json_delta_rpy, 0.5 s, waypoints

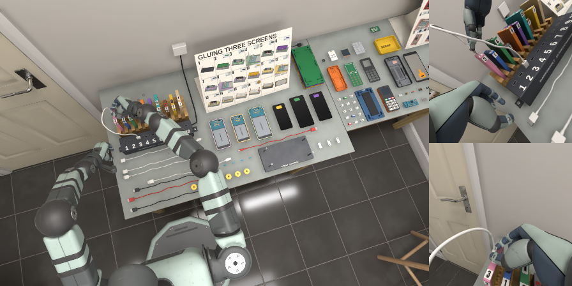R 707 77 192, -3 76 -65, 100 -1 -6, 1, tips 12 31 104, 13 50 105, 6 38 52, -8 36 47. L 570 141 93, -3 -13 -99, -98 21 0, 13, tips 12 -22 104, 13 -57 106, 5 -36 62, -8 -34 56. Base. Camera 200 -170 1253, 25 -9 -96, -28 -96 2

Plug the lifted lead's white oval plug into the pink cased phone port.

{"right": {"position": {"x": -2.5, "y": 1.9, "z": -0.3}, "rotation": {"roll": -6.3, "pitch": -5.2, "yaw": 0.3}, "thumb": {"thumb_x": 0.9, "thumb_y": 9.0, "thumb_z": -2.9}, "index": {"index_x": 1.4, "index_y": -9.1, "index_z": -3.0}, "middle": {"middle_x": 0.0, "middle_y": 0.0, "middle_z": -0.1}, "ring": {"ring_x": -0.7, "ring_y": 0.2, "ring_z": -0.1}}, "left": {"position": {"x": 0.0, "y": 0.1, "z": 0.0}, "rotation": {"roll": 0.0, "pitch": 0.0, "yaw": 0.1}, "thumb": {"thumb_x": 0.2, "thumb_y": -0.1, "thumb_z": 0.0}, "index": {"index_x": -0.6, "index_y": 0.5, "index_z": -0.1}, "middle": {"middle_x": 0.0, "middle_y": -0.1, "middle_z": 0.2}, "ring": {"ring_x": 0.0, "ring_y": 0.0, "ring_z": -0.8}}}
